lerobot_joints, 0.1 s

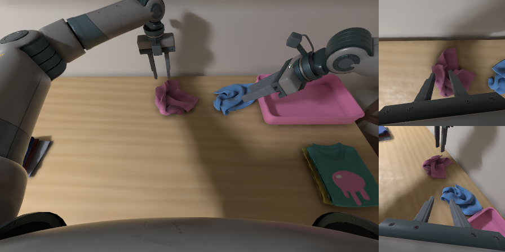R joints 91 67 -93 131 83 -53 12, 533 -208 937, 32 48 -81, 81 -58 -2, 50. L joints 83 22 -81 77 82 -94 62, 703 118 872, 0 0 -100, 14 -99 0, 44. Torso joints 646. Base. Head 0 57. Camera 126 -1 1358, 54 0 -84, 0 -100 0
{"right_j1.pos": 90.7, "right_j2.pos": 66.9, "right_j3.pos": -93.0, "right_j4.pos": 131.1, "right_j5.pos": 82.5, "right_j6.pos": -52.8, "right_j7.pos": 12.4, "right_grip.pos": 39, "left_j1.pos": 82.5, "left_j2.pos": 22.4, "left_j3.pos": -81.1, "left_j4.pos": 77.4, "left_j5.pos": 81.8, "left_j6.pos": -94.0, "left_j7.pos": 62.3, "left_grip.pos": 34, "t1.pos": 646.1, "forward.pos": 0.0, "left.pos": 0.0, "turn_left.pos": 0.0, "pan.pos": 0.1, "tilt.pos": 56.9}

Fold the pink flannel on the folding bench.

{"right_j1.pos": 90.7, "right_j2.pos": 66.9, "right_j3.pos": -93.0, "right_j4.pos": 131.1, "right_j5.pos": 82.5, "right_j6.pos": -52.8, "right_j7.pos": 12.4, "right_grip.pos": 39, "left_j1.pos": 82.0, "left_j2.pos": 22.4, "left_j3.pos": -81.3, "left_j4.pos": 77.3, "left_j5.pos": 81.3, "left_j6.pos": -93.5, "left_j7.pos": 62.1, "left_grip.pos": 34, "t1.pos": 646.1, "forward.pos": -0.2, "left.pos": -0.1, "turn_left.pos": 0.0, "pan.pos": 0.1, "tilt.pos": 56.9}
